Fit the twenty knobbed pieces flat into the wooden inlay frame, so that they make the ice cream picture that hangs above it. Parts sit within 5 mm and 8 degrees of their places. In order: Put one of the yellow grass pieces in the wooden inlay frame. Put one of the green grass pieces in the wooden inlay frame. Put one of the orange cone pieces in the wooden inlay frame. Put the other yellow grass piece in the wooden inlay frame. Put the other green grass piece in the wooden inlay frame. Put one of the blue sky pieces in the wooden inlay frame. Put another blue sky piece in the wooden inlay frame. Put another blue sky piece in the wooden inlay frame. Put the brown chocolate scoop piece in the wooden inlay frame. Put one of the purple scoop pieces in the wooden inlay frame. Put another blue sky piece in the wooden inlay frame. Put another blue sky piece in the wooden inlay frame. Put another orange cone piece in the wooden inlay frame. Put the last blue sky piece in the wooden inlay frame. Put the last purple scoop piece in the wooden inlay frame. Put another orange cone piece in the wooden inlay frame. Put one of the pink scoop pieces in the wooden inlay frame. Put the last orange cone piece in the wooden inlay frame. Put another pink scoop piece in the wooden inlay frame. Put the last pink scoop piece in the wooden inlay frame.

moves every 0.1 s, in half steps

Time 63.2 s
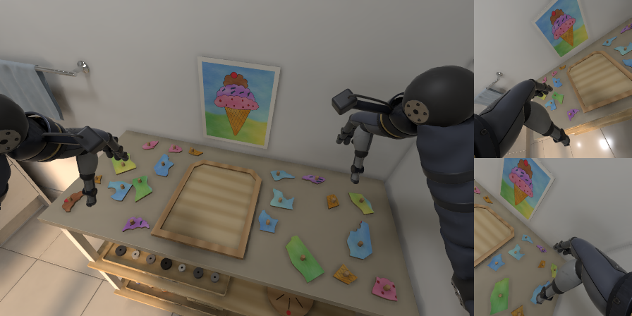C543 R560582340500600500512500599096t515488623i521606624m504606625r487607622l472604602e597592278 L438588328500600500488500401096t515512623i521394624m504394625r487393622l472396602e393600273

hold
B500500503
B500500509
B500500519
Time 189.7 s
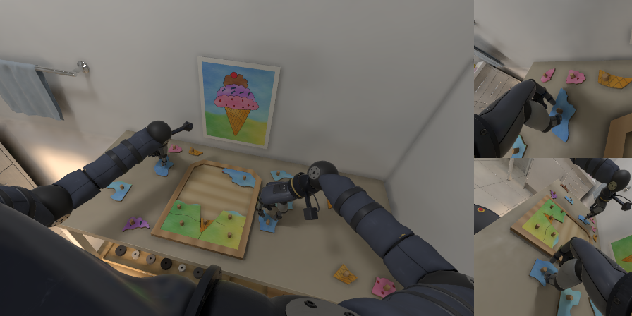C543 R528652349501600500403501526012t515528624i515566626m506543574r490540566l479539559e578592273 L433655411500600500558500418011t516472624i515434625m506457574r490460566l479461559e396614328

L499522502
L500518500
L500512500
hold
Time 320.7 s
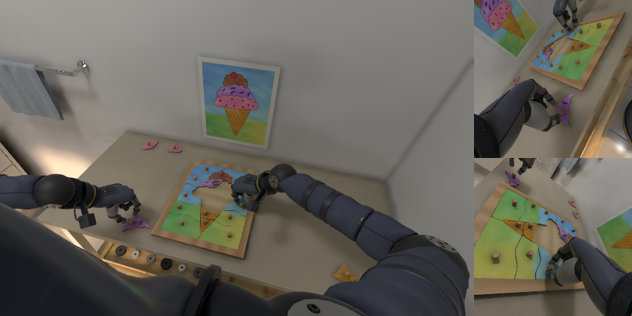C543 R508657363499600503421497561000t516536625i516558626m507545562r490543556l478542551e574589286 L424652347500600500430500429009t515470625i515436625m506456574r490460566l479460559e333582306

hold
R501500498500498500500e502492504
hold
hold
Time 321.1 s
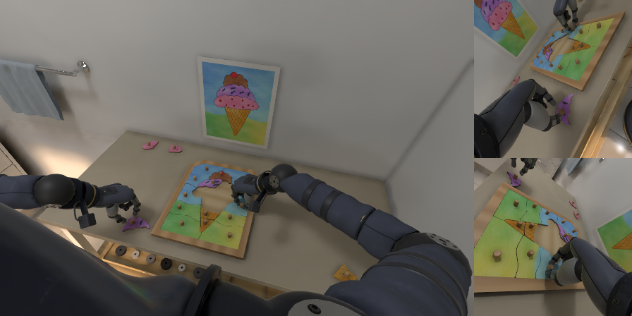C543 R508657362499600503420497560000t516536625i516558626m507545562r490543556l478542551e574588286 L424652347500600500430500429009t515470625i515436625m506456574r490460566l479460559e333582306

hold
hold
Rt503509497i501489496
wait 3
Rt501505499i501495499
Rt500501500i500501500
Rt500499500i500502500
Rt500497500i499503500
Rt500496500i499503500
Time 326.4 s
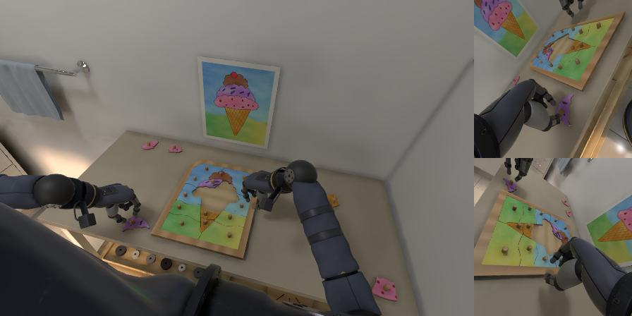C543 R517646355499600503426497567012t515527624i515566626m506543574r490541566l479539559e555618267 L424652347500600500430500429009t515470625i515436625m506456574r490460566l479460559e333582306

R566498448498518499500
R569500447499520502500
R570502446499520502500
R572500447498520499500
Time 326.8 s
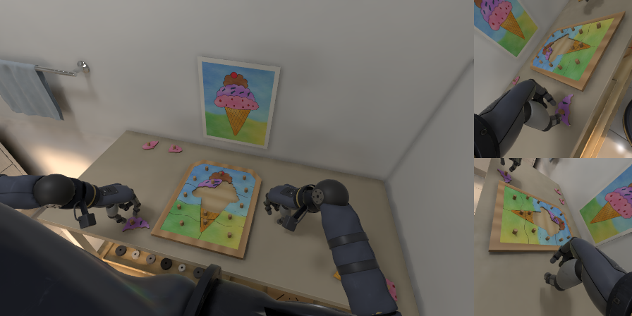C543 R533646343499600502437498578012t515527624i515566626m506543574r490541566l479539559e561616251 L424652347500600500430500429009t515470625i515436625m506456574r490460566l479460559e333582306

R571500448498518499500
R571500448498518499500
R572500447498520499500e515478431
R572500447497520501500e508478433
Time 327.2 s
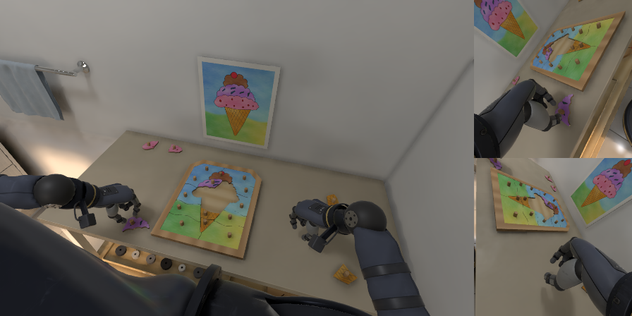C543 R549646332500600502449498586012t515527624i515566626m506543574r490541566l479539559e566610235 L424652347500600500430500429009t515470625i515436625m506456574r490460566l479460559e333582306

R572500447497520501500e507476435
R572500447498520499500e505474438
R569500447498518499500e500476442
R569500447498518499500e495478446
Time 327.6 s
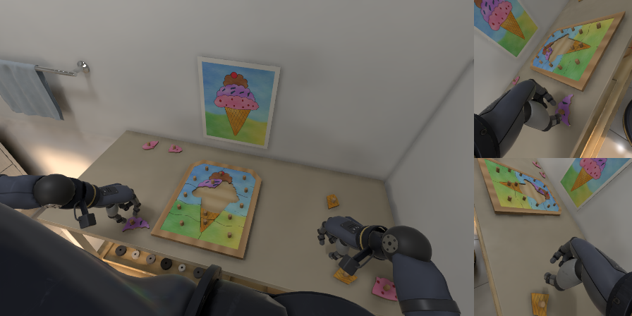C543 R564645320500600501463499593012t515527624i515566626m506543574r490541566l479539559e567605221 L424652347500600500430500429009t515470625i515436625m506456574r490460566l479460559e333582306

R568502449498520499500e490484450
R559514455498516499500
R547524466498512499500
R526528483
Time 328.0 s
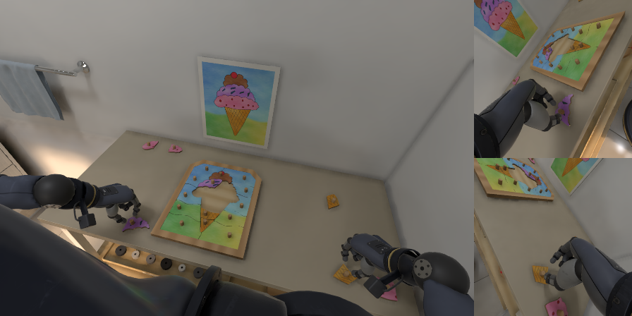C543 R576649311500600500473500596012t515527624i515566626m506543574r490541566l479539559e564603213 L424652347500600500430500429009t515470625i515436625m506456574r490460566l479460559e333582306

R508528496498502499500
R499518502
R499506502
hold
R498500499
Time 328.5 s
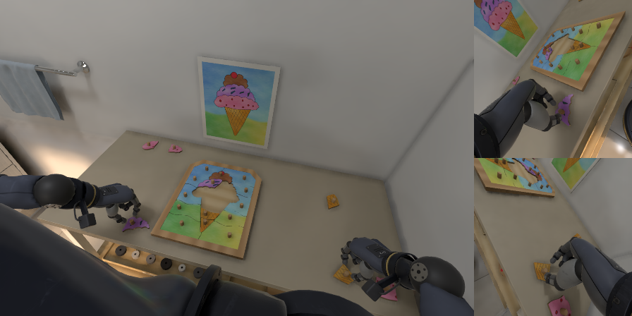C543 R576652311501600500473500596012t515527624i515566626m506543574r490541566l479539559e564604213 L424652347500600500430500429009t515470625i515436625m506456574r490460566l479460559e333582306

hold
hold
L502512501
L503522499
L503524499
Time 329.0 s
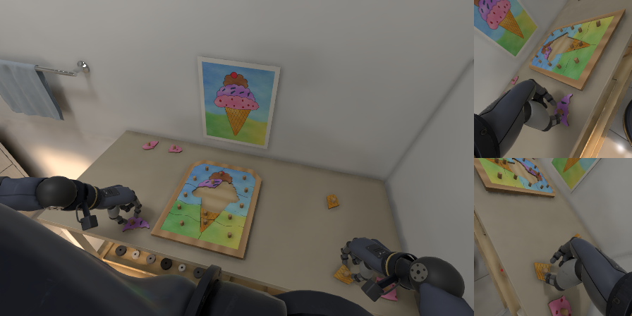C543 R576652311501600500473501596012t515527624i515566626m506543574r490541566l479539559e563604213 L424655347500600500430500429009t515470625i515436625m506456574r490460566l479460559e333583306

L502522501
L500516500
L500512500
hold
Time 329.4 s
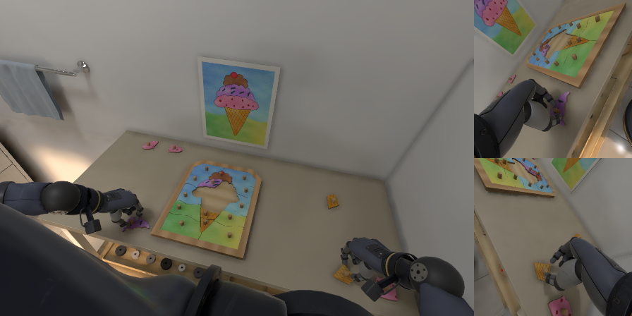C543 R576652311501600500473501596012t515527624i515566626m506543574r490541566l479539559e563604213 L425658347500600500430500429009t515470625i515436625m506456574r490460566l479460559e334586306

hold
hold
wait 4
Lt500495500i500504500
hold
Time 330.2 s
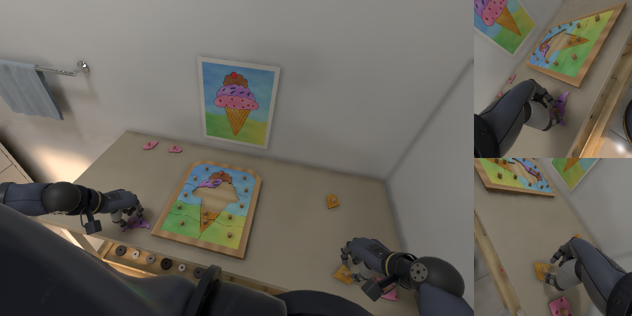C543 R576652311501600500473501596012t515527624i515566626m506543574r490541566l479539559e564604213 L425659347500600500430500429006t515468625i515437625m506456574r490460566l479460559e334586306

Lt500495500i500504500
Lt500495500i501505500
Lt500495500
Lt500499500i500501500
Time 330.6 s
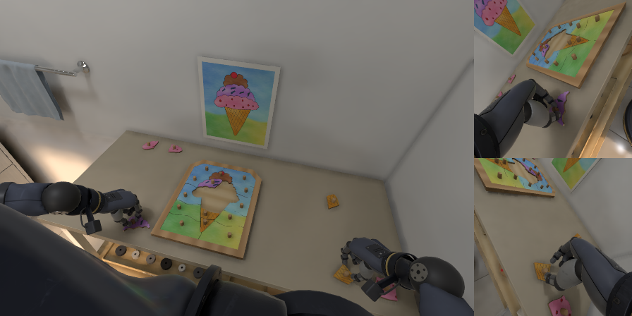C543 R576652311501600500473501596012t515527624i515566626m506543574r490541566l479539559e564604213 L425659347500600500430500429001t515464625i516441626m506456574r490460566l479460559e334586306

Lt500495498i500504498m500500499r500499499
Lt501491496i501509496m500500497r500500497l500500497
hold
Lt501490497m500500497r500500497
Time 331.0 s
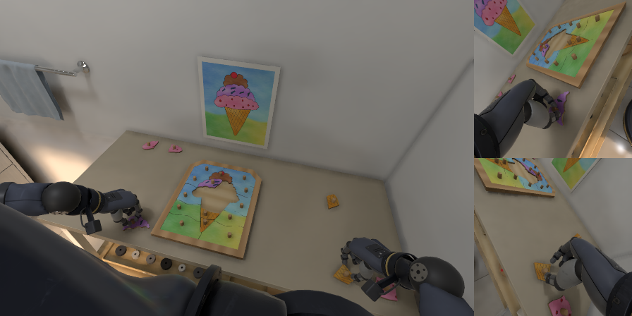C543 R576652311501600500473501596012t515527624i515566626m506543574r490541566l479539559e564604213 L425659347500600500430500429000t515464624i516442625m507456572r490460564l479460557e334586306

Li501508498m500500497r500500497l501500498
Lm500500497r500500497l501499498
Lm500500497r500500497l501499498
Lt501492497m500500497r500500497l500500498
hold
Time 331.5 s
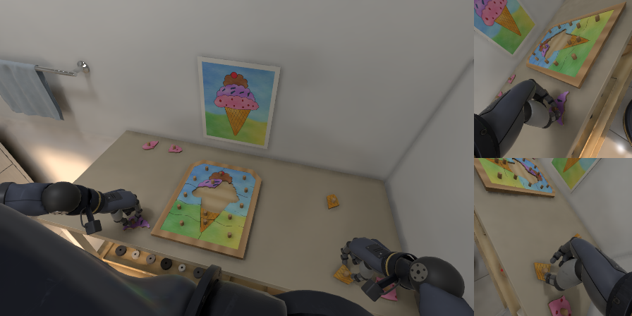C543 R576652311501600500473501596012t515527624i515566626m506543574r490541566l479539559e564604213 L425659347500600500430500429000t515463624i516441625m507456567r490460559l479460554e334586306

Lm500500497r500499497l500500498
hold
hold
Lm500499497r500499499l500499499
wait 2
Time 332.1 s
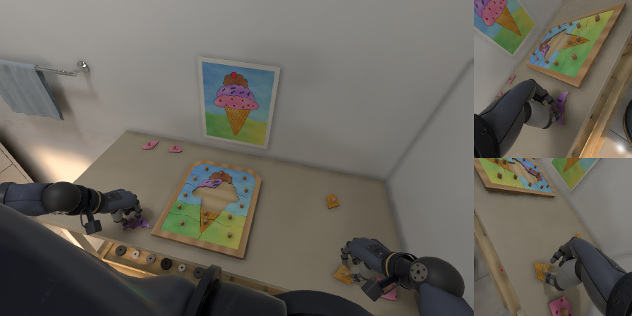C543 R576652311501600500473501596012t515527624i515566626m506543574r490541566l479539559e564604213 L425659347500600500430500429000t515463624i516442625m507455563r490459557l478459552e334586306

L500486500r499499499l500499499
L500470500
L504454501500502500500
L513446506
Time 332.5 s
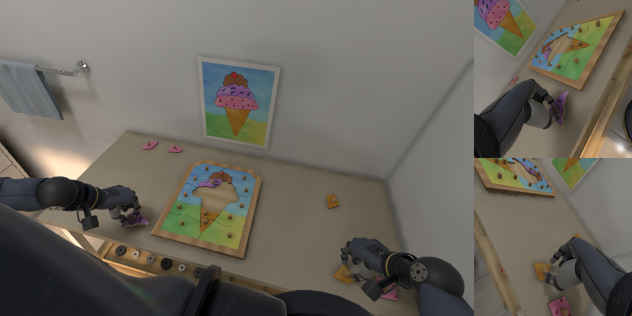C543 R576652311501600500473501596012t515527624i515566626m506543574r490541566l479539559e563604213 L425653347500600500430501429000t515463624i516442625m507455562r490458556l478458551e333583306

L537460520498508499500
L565482536498514499500
L579494543500516500500
L583498546500518500500
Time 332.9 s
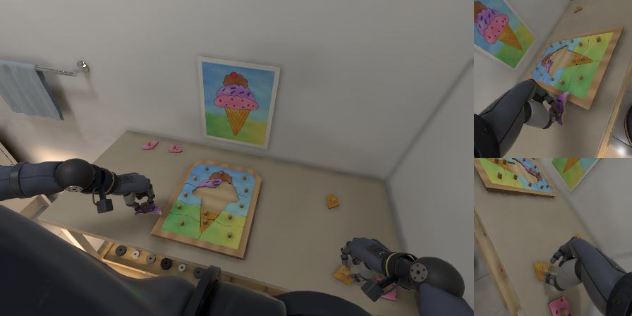C543 R576652311501600500473501596012t515527624i515566626m506543574r490541566l479539559e564604213 L437647354501600500424500435000t515463624i516442625m507455562r490458556l478458551e342590315

L581500544500518500500
L579498543501516498500e569526556
L579498543501516498500
L578498545501516498500
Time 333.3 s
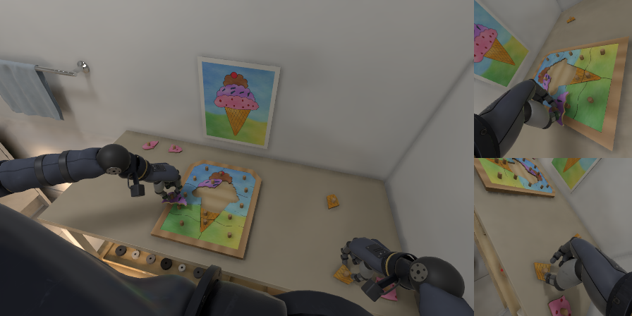C543 R576652311501600500473501596012t515527624i515566626m506543574r490541566l479539559e564604213 L455647364501600500416501446000t515463624i516442625m507455562r490458556l478458551e358597327

L578500542501516498500
L578500542501516498500
L580500542501516498500
L579498543501516498500
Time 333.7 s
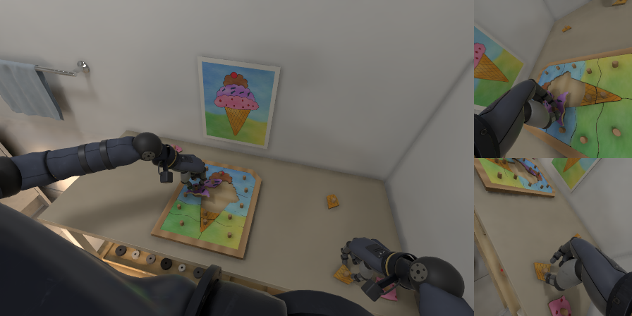C543 R576652311501600500473501596012t515527624i515566626m506543574r490541566l479539559e564604213 L473647373502600500410501457000t515463624i516442625m507455562r490458556l478458551e375599337

L578498542501516498500
L576500541501516498500
L566510534501514498500
L552520527501510498500
